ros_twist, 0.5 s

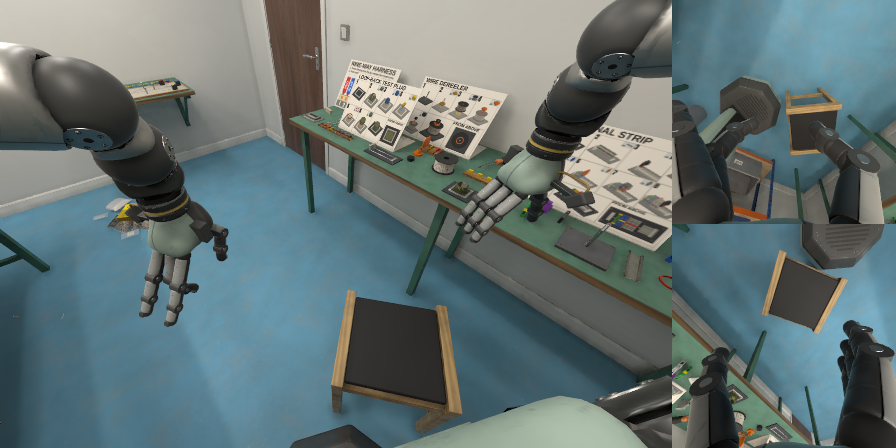R 400 -421 261, 0 0 -100, 0 100 0, 126, tips 0 -75 145, 23 74 147, 0 74 147, -23 74 147. L 454 150 213, 0 0 -100, 82 -57 0, 57, tips 0 38 145, 23 -102 130, 0 -36 146, -23 -99 133. Base. Head -14 43. Camera 134 -19 587, 71 -17 -69, -24 -97 0

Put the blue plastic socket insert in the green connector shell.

right_twist: {linear: {x: 0.001, y: -0.001, z: -0.001}, angular: {x: 0.00, y: 0.00, z: 0.00}}
right_gripper: {position: 0.126}
right_thumb: {thumb_x: 0.000, thumb_y: 0.000, thumb_z: 0.000}
right_index: {index_x: 0.000, index_y: 0.000, index_z: 0.000}
right_middle: {middle_x: 0.000, middle_y: 0.000, middle_z: 0.000}
right_ring: {ring_x: 0.000, ring_y: 0.000, ring_z: 0.000}
left_twist: {linear: {x: 0.001, y: -0.001, z: 0.000}, angular: {x: 0.00, y: 0.00, z: 0.00}}
left_gripper: {position: 0.057}
left_thumb: {thumb_x: 0.000, thumb_y: 0.000, thumb_z: 0.000}
left_index: {index_x: 0.000, index_y: 0.000, index_z: 0.000}
left_middle: {middle_x: 0.000, middle_y: 0.000, middle_z: 0.000}
left_ring: {ring_x: 0.000, ring_y: 0.000, ring_z: 0.000}
cmd_vel: {linear: {x: -0.111, y: -0.287}, angular: {z: 0.083}}
head: {pan: 0.00, tilt: 0.00}
